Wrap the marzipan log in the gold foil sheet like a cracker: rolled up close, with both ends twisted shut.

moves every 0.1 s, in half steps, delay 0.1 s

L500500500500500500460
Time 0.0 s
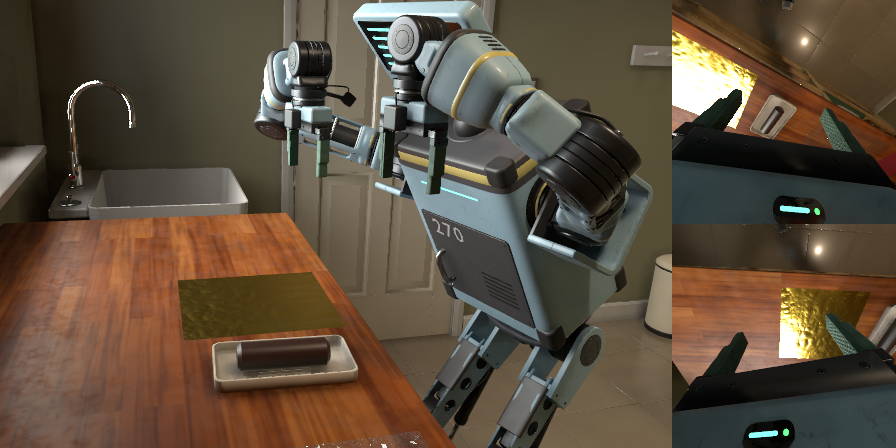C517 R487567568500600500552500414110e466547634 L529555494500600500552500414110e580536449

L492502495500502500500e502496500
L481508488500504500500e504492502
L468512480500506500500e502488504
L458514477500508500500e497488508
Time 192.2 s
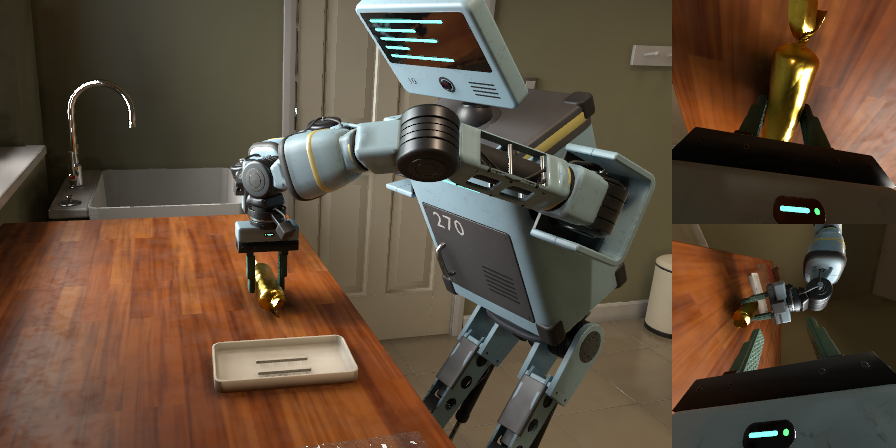C517 R463585580526500403503400501060e495568692 L470617531500600500403500474045e536539498

L500502500
L502504500
hold
L502502498
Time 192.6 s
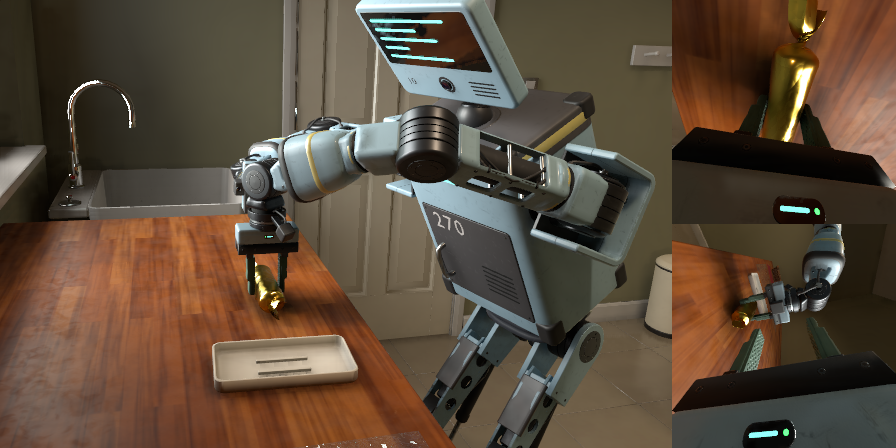C517 R462585580526500403503400501060e495568692 L470618531500600500403500474045e536539497

L500504498
L500504500
L500504500
L500498500
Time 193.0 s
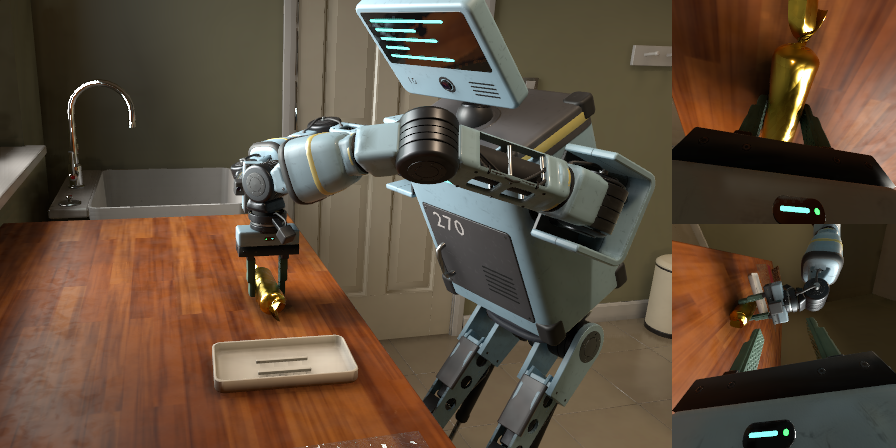C517 R463585580526500403503400501060e495568692 L470619531500600500403500474045e536540497

hold
hold
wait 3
L500500500500500500519
hold
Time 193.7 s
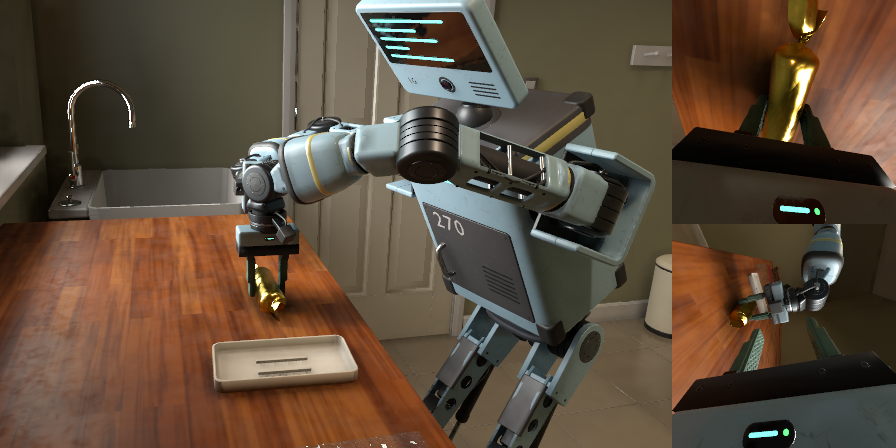C517 R463585580526500403503400501060e495568692 L470619531500600500403500474046e536540497

hold
hold
hold
hold
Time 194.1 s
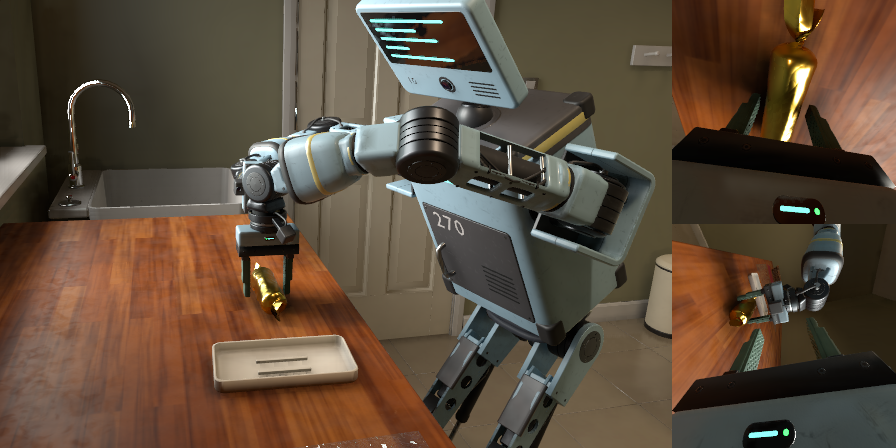C517 R463585580526500403503400501060e495568692 L470619531500600500403500474064e536540497

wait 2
L500498500
L500490500
L500480500
L500474500
L500472500
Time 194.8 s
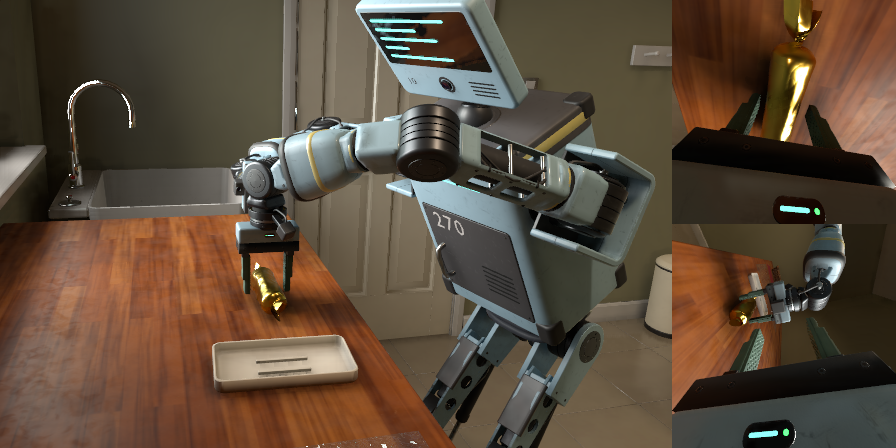C517 R463585580526500403503400501060e495568692 L470616531500600500403500474064e537538497

L500468500
L498464500
L496460500
L500458498
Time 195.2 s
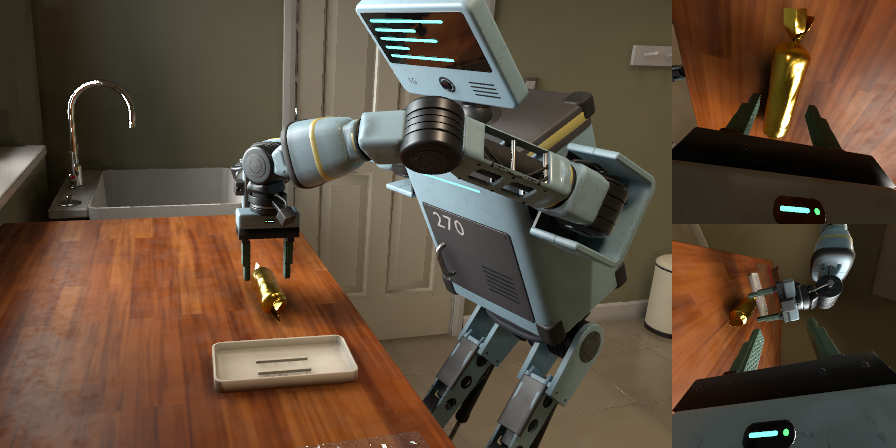C517 R463585580526500403503400501060e495568692 L470608531500600500403500474064e538535498

L506458497
L511456495
L511458491
L511456487
